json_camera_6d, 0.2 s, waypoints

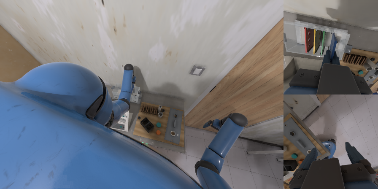R 516 265 693, 0 57 82, 79 50 -35, 94. L -103 -84 950, 0 57 82, 97 18 -13, 9. Base. Head 38 55. Camera 936, 0 -57 -82
{"right": {"position": [0.516, 0.265, 0.693], "rotation": [0.616, -0.646, 0.452, 0.788, 0.504, -0.353], "gripper": 0.094}, "left": {"position": [-0.103, -0.084, 0.950], "rotation": [0.227, -0.800, 0.555, 0.974, 0.185, -0.131], "gripper": 0.009}, "base": [0.000, 0.000, 0.000], "head": [0.663, 0.960]}

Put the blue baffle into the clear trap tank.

{"right": {"position": [0.516, 0.265, 0.693], "rotation": [0.616, -0.646, 0.452, 0.788, 0.504, -0.353], "gripper": 0.094}, "left": {"position": [-0.104, -0.078, 0.959], "rotation": [0.231, -0.800, 0.553, 0.973, 0.188, -0.136], "gripper": 0.000}, "base": [0.000, 0.000, -0.001], "head": [0.663, 0.960]}
